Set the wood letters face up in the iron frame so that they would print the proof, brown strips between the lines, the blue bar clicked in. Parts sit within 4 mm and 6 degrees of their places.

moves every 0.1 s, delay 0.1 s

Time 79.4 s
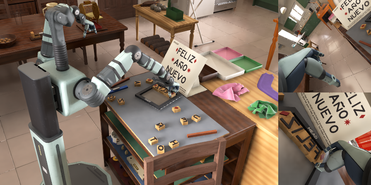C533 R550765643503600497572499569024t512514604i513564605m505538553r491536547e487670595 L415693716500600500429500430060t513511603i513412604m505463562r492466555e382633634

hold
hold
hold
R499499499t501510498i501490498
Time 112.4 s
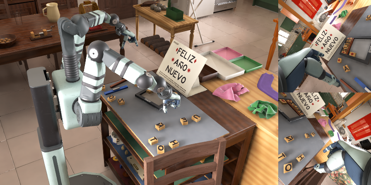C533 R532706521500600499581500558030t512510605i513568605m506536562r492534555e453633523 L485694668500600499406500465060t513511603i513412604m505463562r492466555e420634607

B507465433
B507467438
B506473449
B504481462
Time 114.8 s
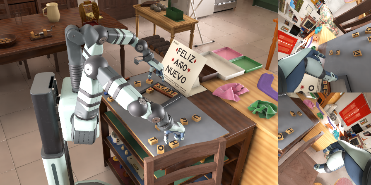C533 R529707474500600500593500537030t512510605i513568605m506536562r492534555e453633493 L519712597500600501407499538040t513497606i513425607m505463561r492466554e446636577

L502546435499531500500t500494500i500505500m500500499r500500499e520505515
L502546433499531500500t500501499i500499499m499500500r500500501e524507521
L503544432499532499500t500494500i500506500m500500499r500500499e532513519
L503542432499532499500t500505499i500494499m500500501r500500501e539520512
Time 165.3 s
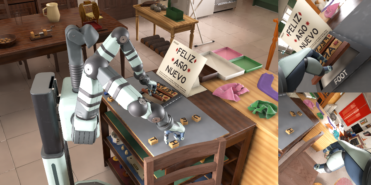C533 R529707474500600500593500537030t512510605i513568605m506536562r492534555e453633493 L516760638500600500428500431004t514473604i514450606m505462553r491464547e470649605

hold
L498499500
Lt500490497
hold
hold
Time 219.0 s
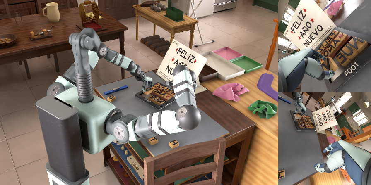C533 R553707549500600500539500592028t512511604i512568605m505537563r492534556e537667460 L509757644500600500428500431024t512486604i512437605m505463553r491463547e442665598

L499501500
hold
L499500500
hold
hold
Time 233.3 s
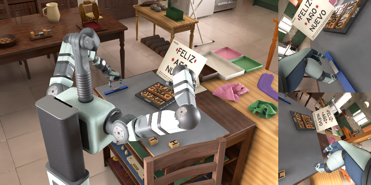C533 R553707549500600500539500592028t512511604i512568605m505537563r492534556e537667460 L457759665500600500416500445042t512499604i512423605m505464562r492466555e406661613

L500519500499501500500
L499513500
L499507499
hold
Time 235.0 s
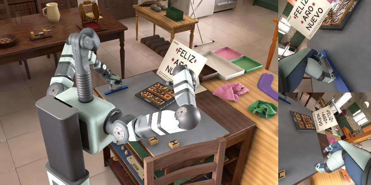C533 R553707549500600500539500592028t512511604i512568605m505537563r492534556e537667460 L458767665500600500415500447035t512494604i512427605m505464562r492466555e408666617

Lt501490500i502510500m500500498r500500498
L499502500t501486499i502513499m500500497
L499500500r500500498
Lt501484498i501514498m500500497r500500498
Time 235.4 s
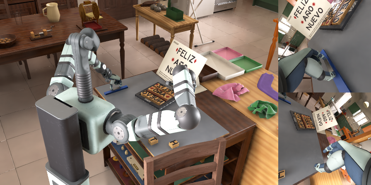C533 R553707549500600500539500592028t512511604i512568605m505537563r492534556e537667460 L458767665500600500415500447030t513491605i513432605m505464560r492466553e408666617

L499501499t501484498i501514498r500500498
Lm500500497r500500498
Lr500500498
hold
Lm500500498r500500498
hold
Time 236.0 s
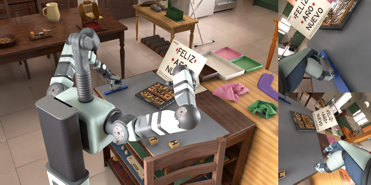C533 R553707549500600500539500592028t512511604i512568605m505537563r492534556e537667460 L458767665500600500415500447029t513490604i513433605m506464556r492466550e407666617

hold
L499495499m500499498r500499498
L500489499
L500484500
L500482499500501500500
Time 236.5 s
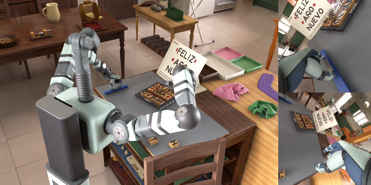C533 R553707549500600500539500592028t512511604i512568605m505537563r492534556e537667460 L458764665500600499415500447029t513490604i513433605m506463553r492465547e407665616

L504476496501504500500m500499500r500499499
L510472492500509500500
L521477485500517500500
L532486478500524500500
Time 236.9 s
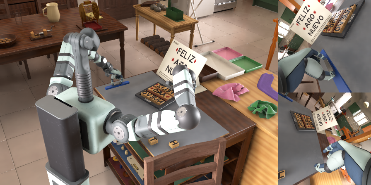C533 R553707549500600500539500592028t512511604i512568605m505537563r492534556e537667460 L460756664500600500412500452030t513490604i513433605m506462553r492464547e406660613

L541494471500531500500
L545497467500535500500
L546498467500536500500
L546498467500537500500
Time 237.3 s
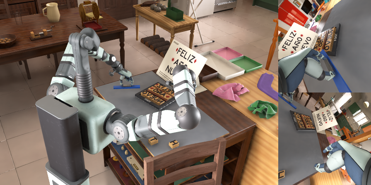C533 R553707549500600500539500592028t512511604i512568605m505537563r492534556e537667460 L479752651499600500400499500030t513490604i513433605m505462553r492464546e414661612

L546499468500536499500
L547499467500536499500
L542500470500533500500
L535501473500528500500
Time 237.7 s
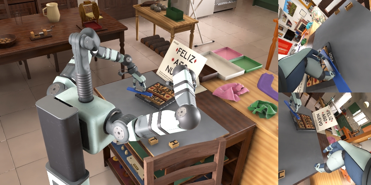C533 R553707549500600500539500592028t512511604i512568605m505537563r492534556e537667460 L499752637500600501414499551030t513490604i513433605m505462553r492464546e428672613

L524503481499520499500
L514505488499512499500
L506508495500506500500
L501510499
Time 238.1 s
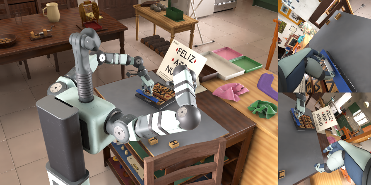C533 R553707549500600500539500592028t512511604i512568605m505537563r492534556e537667460 L508754630500600500430500572030t513490604i513433605m505462553r492464546e437684613

L498507500
L498503500
hold
hold
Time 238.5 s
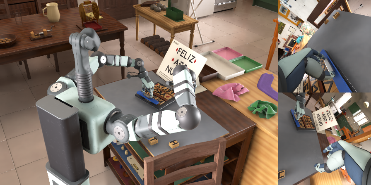C533 R553707549500600500539500592028t512511604i512568605m505537563r492534556e537667460 L509757630499600500431500572030t513490604i513433605m505462553r492464546e438687613

hold
L497503501500499499500
L496507503
L497507503499500499500
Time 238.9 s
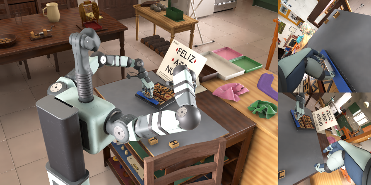C533 R553707549500600500539500592028t512511604i512568605m505537563r492534556e537667460 L508759631500600500430500572030t513490604i513433605m505462553r492464546e438687613

L500505502
L503503503
L505500504
L505499505
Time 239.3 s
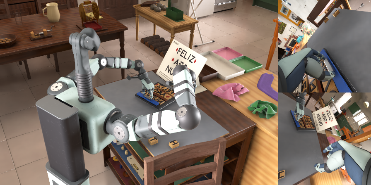C533 R553707549500600500539500592028t512511604i512568605m505537563r492534556e537667460 L509761632501600499430501572030t513490604i513433605m505462553r492464546e438692614

L505499505
L504499505
L504499504501500500500
L503500502502500502500
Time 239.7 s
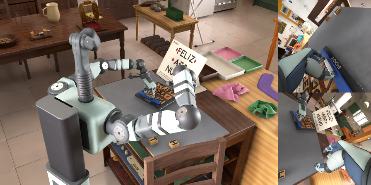C533 R553707549500600500539500592028t512511604i512568605m505537563r492534556e537667460 L512761635500600499431501572030t513490604i513433605m505462553r492464546e440698614

L502501500504500503500
L501501497503500502500
L501500497
L500502498499499499500
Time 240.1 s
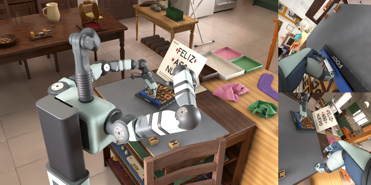C533 R553707549500600500539500592028t512511604i512568605m505537563r492534556e537667460 L514762635497600503431496572030t513490604i513433605m505462553r492464546e442700612

L498504500498500498500
L497505501498500497500
L497506500498500498500
L497503499
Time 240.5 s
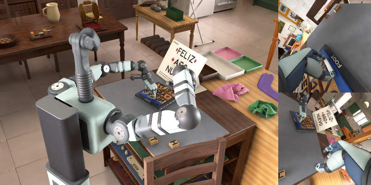C533 R553707549500600500539500592028t512511604i512568605m505537563r492534556e537667460 L514764635500600500430500572030t513490605i513433605m505462553r492464546e442702613

hold
L498498500
hold
hold
hold
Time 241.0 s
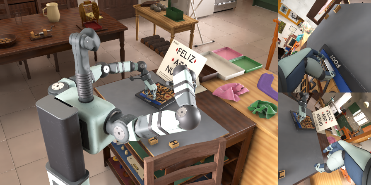C533 R553707549500600500539500592028t512511604i512568605m505537563r492534556e537667460 L513764635500600500430500572030t513490605i513433605m505462553r492464546e442703613

L498502499
L498504499
L498506499
L499507499
L499507500
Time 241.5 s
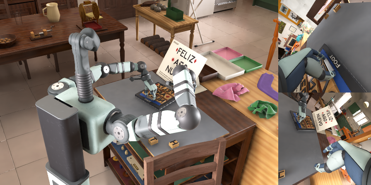C533 R553707548500600500539500592028t512511604i512568605m505537563r492534556e537667460 L513765635501600500430500572030t514490605i513433605m506462553r492464546e442704613

hold
hold
hold
hold
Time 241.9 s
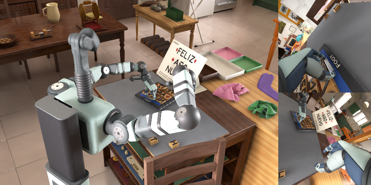C533 R553707548500600500539500592028t512511604i512568605m505537563r492534556e537667461 L513765635501600500430500572030t514490605i514433605m505462553r492464546e442705613

hold
hold
L499499500
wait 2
L498499499
Lt498484498
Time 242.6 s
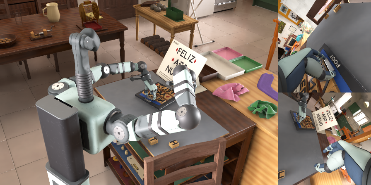C533 R553707549500600500539500592028t512511604i512568605m505537563r492534556e537667461 L514765635500600499431500572030t515490605i514433605m505462553r492464546e442704613

hold
hold
L498498499
L498497499
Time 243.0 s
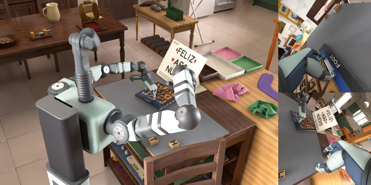C533 R553707549500600500539500592028t512511604i512568605m505537563r492534556e537667460 L513765635500600500430500572030t514490605i513433605m505462553r492464546e442704613

hold
L499497500500500499500
hold
hold
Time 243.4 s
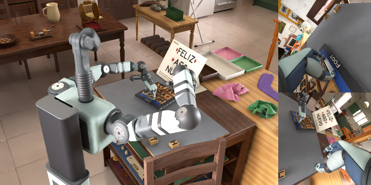C533 R553707549500600500539500592028t512511604i512568605m505537563r492534556e537667460 L513765635500600499430501572030t514490605i513432605m505462553r492464546e442703613

hold
L499496499
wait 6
L499495499
hold
L499495500
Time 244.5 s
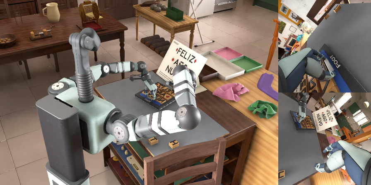C533 R553707549500600500539500592028t512511604i512568605m505537563r492534556e537667460 L513765635500600499430501572030t514490605i513432605m505462553r492464546e442703613

hold
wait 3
L500496499
L500498499t499489499i501511499
Lt499496500i500504500
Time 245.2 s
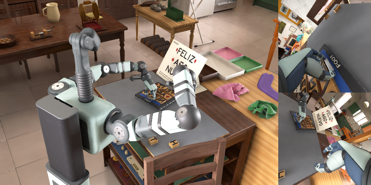C533 R553707549500600500539500592028t512511604i512568605m505537563r492534556e537667460 L513765635500600499430501572030t514490605i513432605m505462553r492464546e442703613

Lt499500500i500499500
Lt499500500
Lt499500500i500499500
Lt500501500i500499500
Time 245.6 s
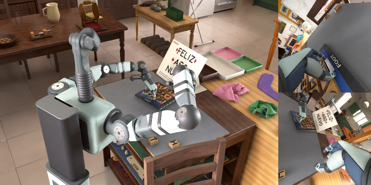C533 R553707549500600500539500592028t512511604i512568605m505537563r492534556e537667460 L514764635501600500430501572032t514491605i513431605m505462553r492464546e442703613

Lt500502500i500497500
Lt500505500i500495500m500501503r500501503
Lt499504500i499496500m500501506r500501504
Lm500502506r500500505
